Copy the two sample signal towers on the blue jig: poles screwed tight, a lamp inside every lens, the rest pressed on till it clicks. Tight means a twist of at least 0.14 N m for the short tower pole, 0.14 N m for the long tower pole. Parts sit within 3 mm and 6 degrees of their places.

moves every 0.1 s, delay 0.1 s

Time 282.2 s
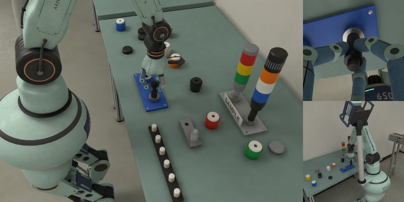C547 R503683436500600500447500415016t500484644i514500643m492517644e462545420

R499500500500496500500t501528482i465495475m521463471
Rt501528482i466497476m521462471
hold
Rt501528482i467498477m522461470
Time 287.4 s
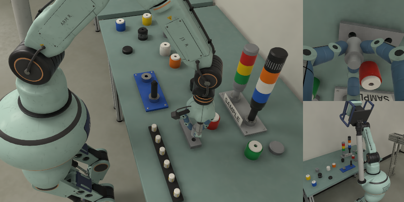C547 R537685389500600500503500600018t500483645i516510645m487507644e482558399

R487479546500467500500t500527482i467479472m530483475
R485483550500468501500t500528481i466478470m531482473
R484486550500468501500t500525484i469479474m528484477
R482488549501467501500t500528482i466478470m531482474
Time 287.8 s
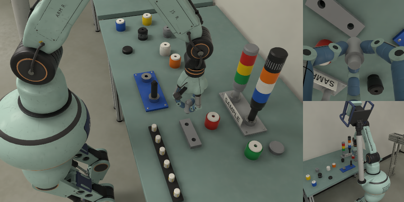C547 R530676412500600499449501586018t500483645i516510645m488508644e471549410

R479489548501468501500
R476491548501468500500
R473493549501468500500
R471495550501467501500
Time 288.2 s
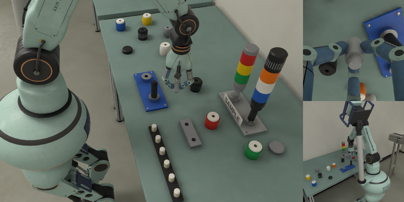C547 R519672433500600499414501551017t500483645i516510645m488508644e463545417

R471497547501468501500
R470500545501468501500
R467503542501468501500
R465507539501467501500
